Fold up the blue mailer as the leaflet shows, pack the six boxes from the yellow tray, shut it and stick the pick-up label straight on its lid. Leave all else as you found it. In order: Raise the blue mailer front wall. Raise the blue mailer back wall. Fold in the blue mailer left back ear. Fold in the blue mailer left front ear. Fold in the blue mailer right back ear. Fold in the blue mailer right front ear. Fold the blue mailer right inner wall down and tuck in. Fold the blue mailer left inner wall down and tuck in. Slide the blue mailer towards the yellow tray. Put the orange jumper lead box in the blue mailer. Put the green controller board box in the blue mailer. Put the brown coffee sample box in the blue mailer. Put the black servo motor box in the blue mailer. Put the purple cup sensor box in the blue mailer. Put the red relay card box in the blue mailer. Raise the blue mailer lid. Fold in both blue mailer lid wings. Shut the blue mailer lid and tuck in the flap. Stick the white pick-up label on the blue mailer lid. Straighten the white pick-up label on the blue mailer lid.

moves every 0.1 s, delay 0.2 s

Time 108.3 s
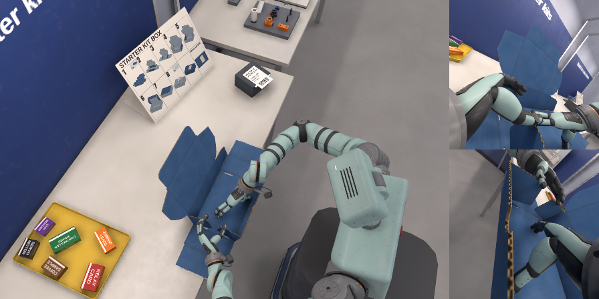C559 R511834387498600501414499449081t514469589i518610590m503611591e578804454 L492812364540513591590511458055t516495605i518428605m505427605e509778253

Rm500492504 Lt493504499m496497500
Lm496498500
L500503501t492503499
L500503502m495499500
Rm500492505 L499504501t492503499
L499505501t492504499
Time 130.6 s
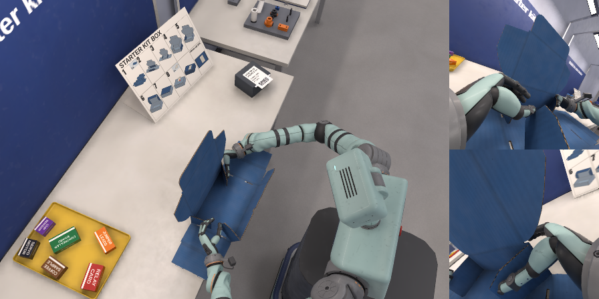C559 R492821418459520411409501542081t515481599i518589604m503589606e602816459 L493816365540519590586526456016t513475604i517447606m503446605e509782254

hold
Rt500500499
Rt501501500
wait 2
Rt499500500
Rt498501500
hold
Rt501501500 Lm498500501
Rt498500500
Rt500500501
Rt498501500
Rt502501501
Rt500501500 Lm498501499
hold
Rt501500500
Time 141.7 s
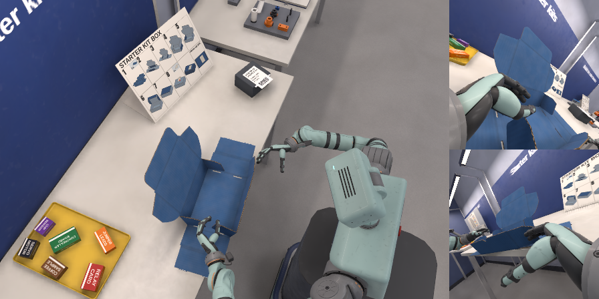C559 R549826426464524410408476531081t513489603i518589604m504589605e655826444 L491808364536513592593507463016t513475604i517447606m504447605e510775251

hold
L501498499
hold
L501498499
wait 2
L499497501499499498500t500503500i500497500m500497500
L496495502499498496500t500508500i500492500m500491500
L493494504499497494500t500514500i500486500m500486500
L491494505500496493500t500514500i500487500m500487500
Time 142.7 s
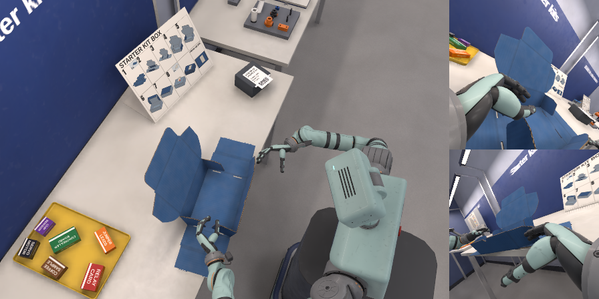C559 R549826426464524410408476531081t513489603i518589604m504589605e655826444 L490807364535513593593505464018t513476604i517445606m504445605e510775251

L490495506500496494500
L488498507499497495500t500505500
L488500507499498496500
L489500506500498496500
L491499504500498497500
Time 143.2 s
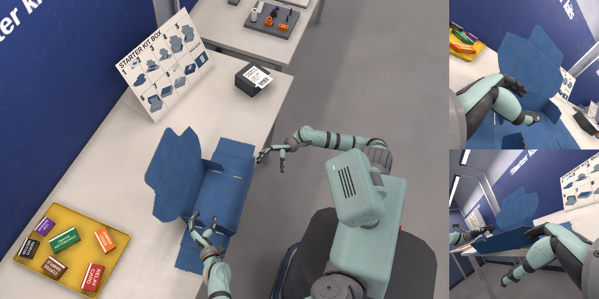C559 R549826426464524410408476531081t513489603i518589604m504589605e655826444 L484806368531511594595494469047t513491605i518431606m504431605e508773254

L495498502500499498500
hold
hold
L501499500
hold
hold
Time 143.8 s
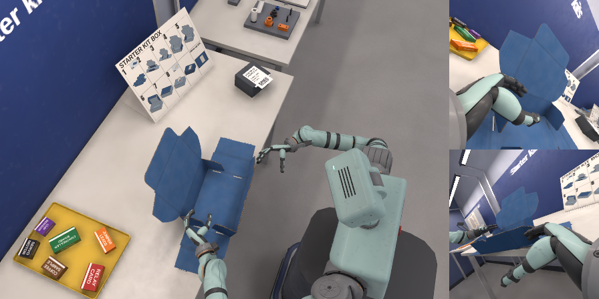C559 R549826426464524410408476531081t513489603i518589604m504589605e656826444 L480806369530509595595490471048t513491605i518431606m504431605e507773256

L502500499
L502501499
L503503499500500501500
L504505499500500502500
L505505498
L507503498
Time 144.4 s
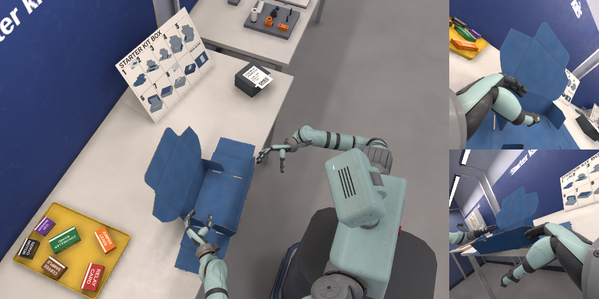C559 R549826426464524410408476531081t513489603i518589604m504589605e656826444 L481808369530510595595491471048t513491605i518431606m504431605e507774256

L508503498500500501500
L508503498
L508503497501500501500m499500500
L509503497
L507503498
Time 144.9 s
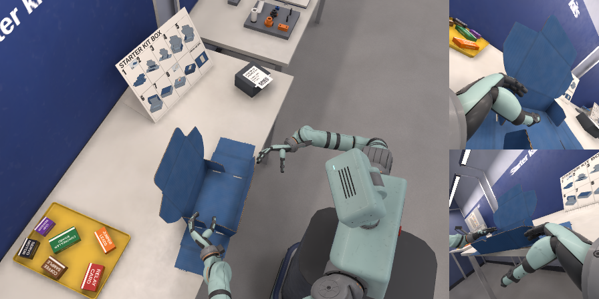C559 R549826426464524410408476531081t513489603i518589604m504589605e656826444 L484810368529510595596493471048t513491605i518431606m504431605e507775256

L506503498
L504503499m498499501
L502503499
hold
Lm498498500
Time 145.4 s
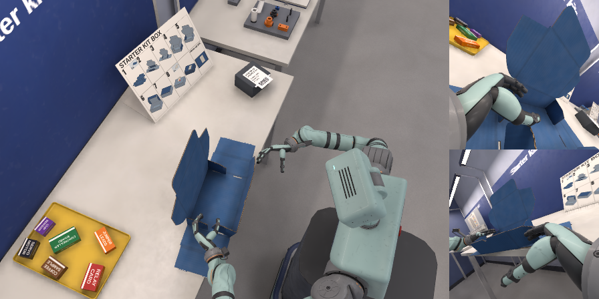C559 R549826426464524410408476531081t513489603i518589604m504589605e655826444 L487812367529510595596494471047t513491605i518431606m504432605e508777255

hold
Lm497498500
Lm497497500
R498497500 L500502500
R495496501 L500503499
R491496502500499500500 L500503499m497497499
R488494502 L500504499
R486494501500499501500
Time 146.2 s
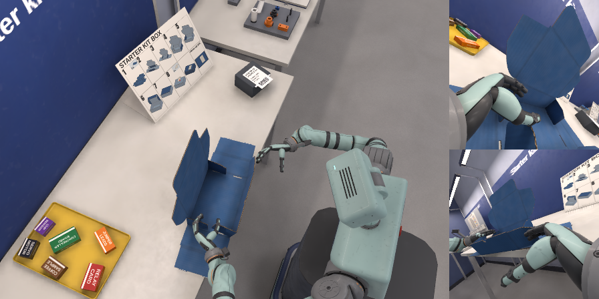C559 R548825427464524410408476530081t513489603i518589604m504589605e654826445 L487812367529510595596495471048t513491605i518431606m504431606e508777255

R486495501 Lt499500500m496497500
R485496500501499502500 Lt498500500
R485496499501498502500 Lm495496501
R487497497501498501500
R489497496501499501500
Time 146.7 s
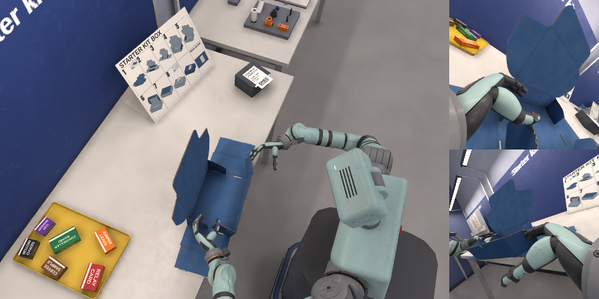C559 R540823428466524409408474528081t513489603i518588604m504589605e646827448 L488813367529510595596495471047t514491605i518431606m505431605e508778255

R491498497500499501500 Lm494497500
R493498498
R496498498 Lt498501499
R499499499501500500500 Lm494498499
Ri499501499
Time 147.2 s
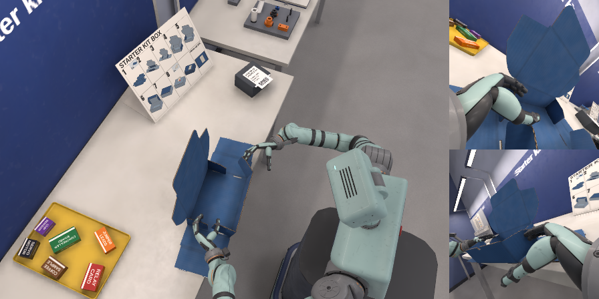C559 R535823427468523408407472525081t513489603i518588604m504589605e640828449 L488813367529510595596496471047t513490605i518431606m504430606e508778255

Ri499500499 Lt499502500
Ri499499500 Lm494497500
Ri500498501
R499498499i500496501
Ri500495502 Lm493497500
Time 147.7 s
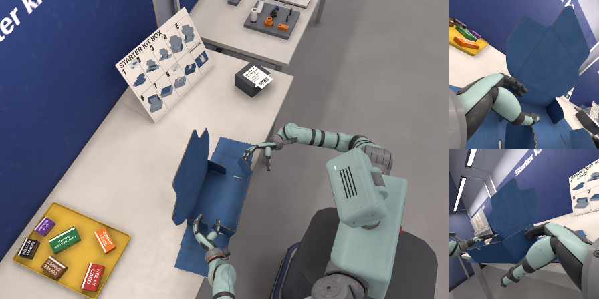C559 R535823427468524408408472525081t513489603i517588604m504589605e640828450 L488812367529510595596496471048t512491604i518431606m504431605e508778255

R499499498i500493502
Ri500502500
Ri501505499 Lm494497500
Ri501507498
R498498499m500501501 Lm494496500
R495498497500499501500i500504499 Lt500500501
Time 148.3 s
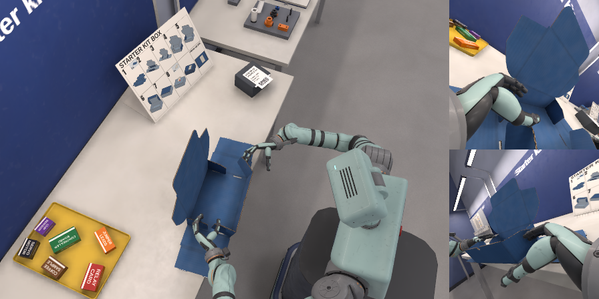C559 R535823426468524408408472525081t513489603i517585605m504589605e640828450 L488812367529510595596496471048t512492604i518431606m503431605e508777255

R492498495500498501500
R489497492501498501500i500503499
R489497490501498501500m500500499 Lt501499500
R490497488500498502500i500499500m500500499 Lt501498500i500502500m499500500
R492498486501498502500 Lt501492499i500505499m500503499
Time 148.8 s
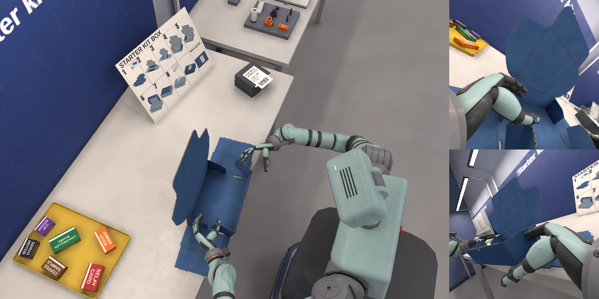C559 R532822425469524408407470523081t513489603i518590604m503590606e636829450 L488812367529510595596496471049t512492605i518431606m503430605e508778255

R495498484501498501500 Lt501487498i500509499m500505499
R499498483500499501500 Lt500489499i500505500m499503500
R501498483i500503499 Lt500496499i500501500m498500500
R502498485i501504499 Lt499503500i500497500m497498500
R503498486 Lt499506500i500496500m497498500
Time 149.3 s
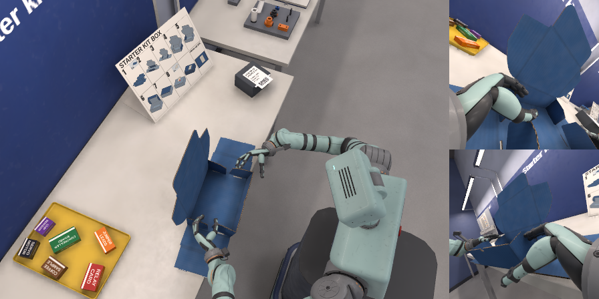C559 R528822417472524407408467520081t513489603i517587605m503590605e632831448 L487813367529510595596495471032t514481604i517438605m506435604e508778255

R504499489i501503499 Lt499506501i500496501m497498501
R503499492 Lt499505501
R502499495 Lt499505500i500498500
Lm497498500
R500499499i500499500 Li500499500
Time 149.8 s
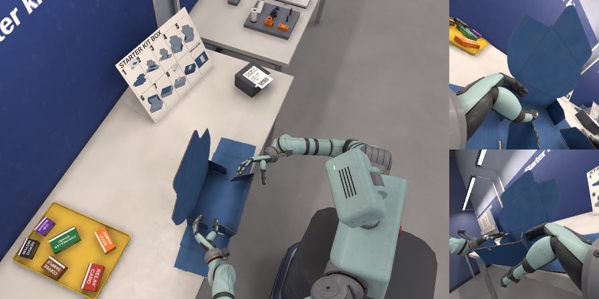C559 R529821411471524407408467520081t513489603i518591603m503590605e633832447 L487813367529510595596495471040t514485604i518433606m506433605e508777255

Lt498503500i500499500
Ri500498501 Li500499500
R500499499t500505501i500496501m500496500
R499499498500500499500
R498499497499500498500t500503501i500499500m500494500
